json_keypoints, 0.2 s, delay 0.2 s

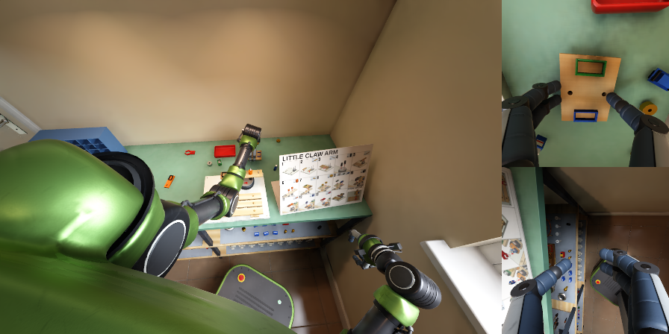R 401 -242 904, 26 -1 -97, -75 -63 -19, 41, tips 0 -30 145, 12 28 147, -12 29 147. L 700 339 830, 1 -1 -100, 90 43 0, 66, tips 0 40 145, 12 -43 147, -12 -43 147. Base. Camera 100 35 1577, 54 28 -79, 46 -89 0
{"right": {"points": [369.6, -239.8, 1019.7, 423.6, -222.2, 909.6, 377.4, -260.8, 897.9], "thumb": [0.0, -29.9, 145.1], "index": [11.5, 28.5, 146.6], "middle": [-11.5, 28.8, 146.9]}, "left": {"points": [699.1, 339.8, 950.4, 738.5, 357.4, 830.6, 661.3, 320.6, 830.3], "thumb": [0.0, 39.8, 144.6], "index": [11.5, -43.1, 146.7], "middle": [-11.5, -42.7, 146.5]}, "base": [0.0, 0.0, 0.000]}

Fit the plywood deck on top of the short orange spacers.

{"right": {"points": [369.0, -239.9, 1020.2, 423.1, -222.2, 910.1, 376.6, -261.0, 898.3], "thumb": [0.0, -29.2, 145.1], "index": [11.5, 28.6, 146.5], "middle": [-11.5, 29.5, 146.8]}, "left": {"points": [698.4, 339.4, 965.7, 748.7, 362.1, 846.0, 650.4, 315.2, 845.4], "thumb": [0.0, 55.9, 145.5], "index": [11.5, -57.5, 146.6], "middle": [-11.5, -57.1, 146.5]}}
